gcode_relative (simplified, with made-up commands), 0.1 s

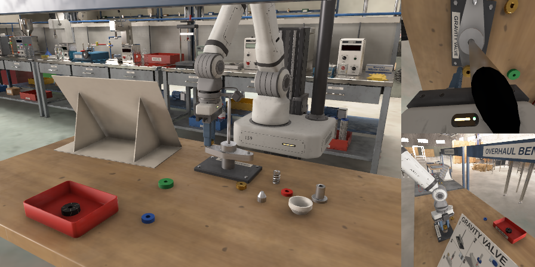R 458 -50 88, 0 0 -100, 98 19 0, 26. Base. Camera 1275 421 420, -81 -50 -31, -52 85 -1

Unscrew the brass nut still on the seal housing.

G91 G1 X0.0 Y0.0 Z0.0 A0.0 B0.0 C9.7 S0.0
